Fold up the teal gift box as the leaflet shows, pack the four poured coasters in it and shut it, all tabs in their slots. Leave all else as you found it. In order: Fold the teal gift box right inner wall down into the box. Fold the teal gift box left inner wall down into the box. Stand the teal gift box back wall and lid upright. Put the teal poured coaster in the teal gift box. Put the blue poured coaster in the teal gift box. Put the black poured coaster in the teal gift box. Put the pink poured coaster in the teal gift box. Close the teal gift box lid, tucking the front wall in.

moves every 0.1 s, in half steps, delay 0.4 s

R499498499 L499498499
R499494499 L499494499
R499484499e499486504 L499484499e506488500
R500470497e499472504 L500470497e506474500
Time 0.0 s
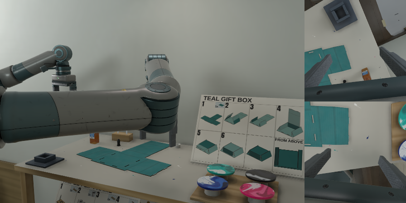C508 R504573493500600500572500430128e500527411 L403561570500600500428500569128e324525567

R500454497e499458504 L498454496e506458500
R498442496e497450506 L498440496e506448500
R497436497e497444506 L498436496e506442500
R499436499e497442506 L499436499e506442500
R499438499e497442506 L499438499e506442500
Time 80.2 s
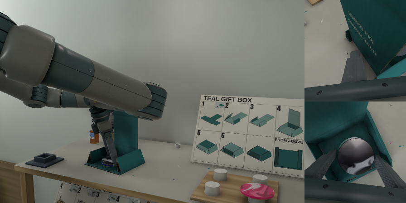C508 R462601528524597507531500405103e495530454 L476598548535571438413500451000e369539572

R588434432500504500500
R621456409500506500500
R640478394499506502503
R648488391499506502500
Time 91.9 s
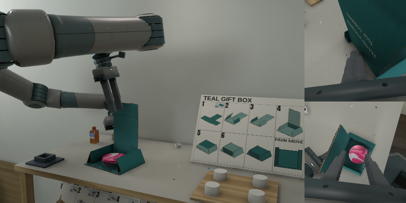C508 R466551532526596493466502406050e495481466 L476598547534570438413500451000e370540572

hold
hold
hold
hold
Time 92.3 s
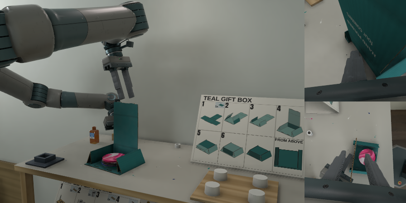C508 R476540544527594479440499420050e483470476 L476598547534570438413500451000e370539571

hold
hold
L501498496
hold
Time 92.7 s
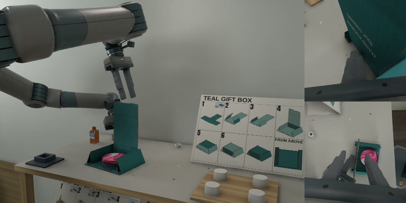C508 R477541545528594479440500420050e481471477 L476598547534570438413500451000e370539572

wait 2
R498520493496500502483 L501496496
R496540489495500503474 L499496494
R494550485493500505500 L501496493
R494542485 L498496493
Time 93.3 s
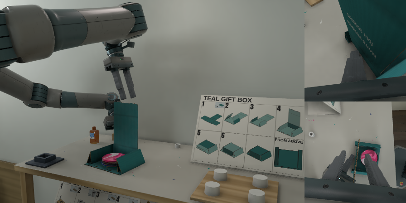C508 R477541545528594480440500420050e481471477 L476598547534570438413500451000e370539571

R496526489 L499496492
R496512492499500502476
L498498493
hold
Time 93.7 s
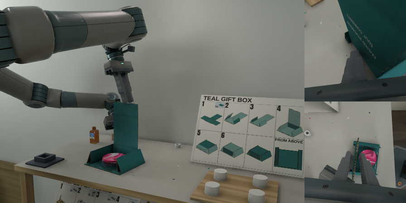C508 R476546544526594477440497420024e481474478 L476598547534570438413500451000e370539571

hold
R498498496504500498500
R495498491518500487500
R489498481534500473500
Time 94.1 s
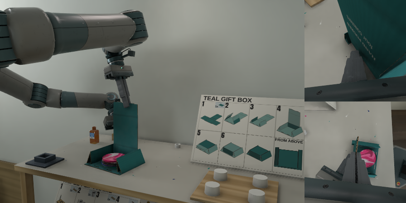C508 R476549543525594476440496420002e482476478 L476597546534571438413500451000e369539572

R484500475546500465500
R482502471552500460500
R481504472555500457500
R480506474556500458500
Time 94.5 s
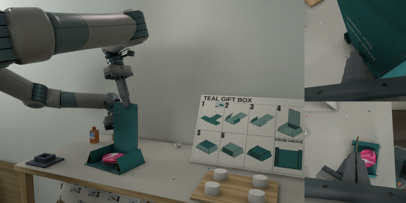C508 R476549543527594479440499420002e483476477 L476598546534570438413500451000e369540572

R480508477556500458500
R480510477555500457500
R485514478556500455500
R486518479556500455500e450528553
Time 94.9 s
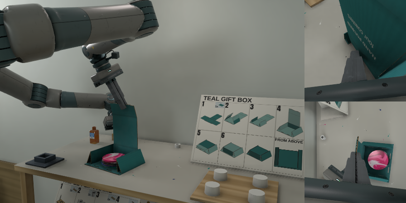C508 R473550539548588506444536425002e490470469 L476598546535571438413500451000e369540572

R488520480558500456500e428528568
R487522482555500457500e407532579
R488520486552500460500e412554573
R490522487548500462500e391548577 L500498497
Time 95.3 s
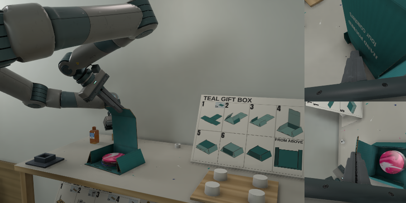C508 R470552535567566532457571444002e488471471 L476598546534571438413500451000e369539572

R492516491539500470500e377524571
R495510493525500481500e403502551
R500500497501500498500e466482514
R504488501475502519500e531438476
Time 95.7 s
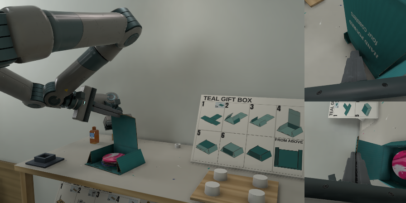C508 R468556532580532550479594473002e474477483 L476598546535571438413500451000e369540572

R510480503454502535524
R512478507442502544500
R513476510440500547534
R512476514437500550500
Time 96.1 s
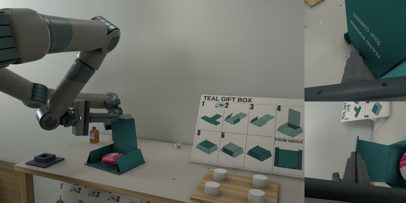C508 R466558532583512554492599490002e458479492 L476597546534570438413500451000e370539571

R507466511440498550513
R494442501448498543500
R496424502457498538511
R517422527462498531500
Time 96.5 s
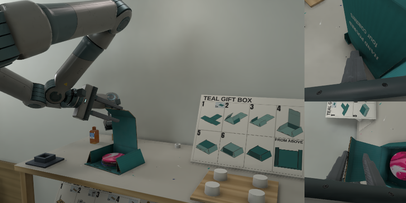C508 R469555533577546544471587461044e470462483 L476598546534570438413500451000e370540571

R540444552470500525500
R548486559
R539516547495500503500
R524522524
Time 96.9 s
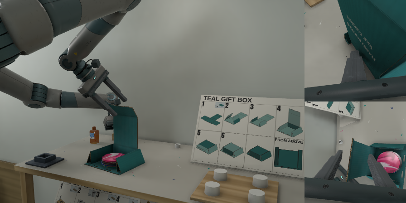C508 R469547534562575524452560436068e479448470 L476598546534570438413500451000e369540571

R509510507502498497505
hold
hold
R501500496503500500497
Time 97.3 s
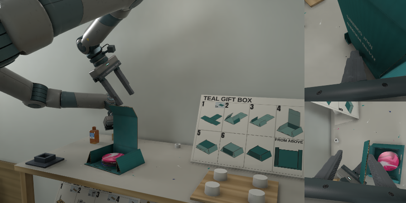C508 R476542543553584513446545429068e481449469 L476598546534570438413500451000e369540571

hold
hold
hold
R500506500 L500498497
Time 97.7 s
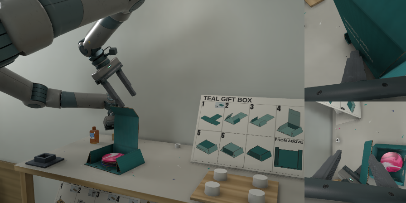C508 R477543545554583514447546429073e481450470 L476597546535571438413500451000e369539572

R497514500
R484522482e495508509 L498500499
R470526458 L497502500
R455532438
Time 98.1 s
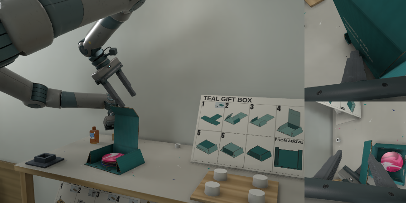C508 R477543545554583515447547429070e481450469 L476598546534571438413500451000e369539571

R448538428 L497500498
R446548426
R447554432501500498500
R449562439504502495500
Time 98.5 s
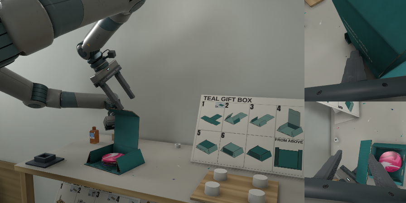C508 R475546542554583515447547429070e481451470 L476598546534570438413500451000e369540571

R451568443508502493500e477536535
R455574444511500493500
R463578447512500492500
R472586455511500493500e489580537
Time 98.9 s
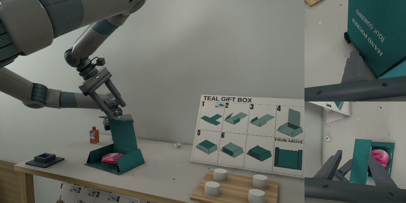C508 R466554531554583515447548430070e481452471 L476598546535570438413500451000e369540571

R482592465509500492500e504610531
R492588478508500493500e508612522
R502580491507500495500e515610510
R509566502e522594497
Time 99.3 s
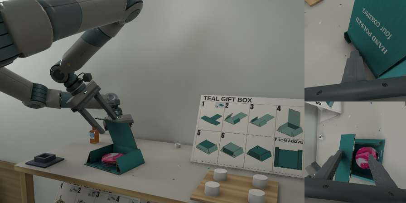C508 R458566521558579520450554433071e477459477 L476598546535570438413500451000e369540571

R515556507501502498500e521578493
R520548513
R525542520
R527534527
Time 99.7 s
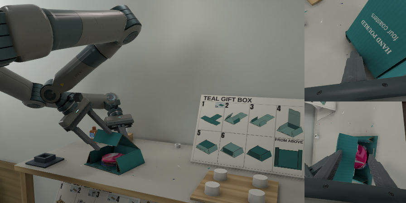C508 R455579517562575525453561436070e476475482 L476598547536571439413501450000e369540571

R530528529
hold
hold
hold
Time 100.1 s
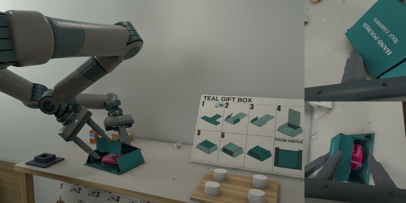C508 R454587516563573527453563438068e477486482 L477599549537571441414502449000e369540572

hold
hold
hold
hold
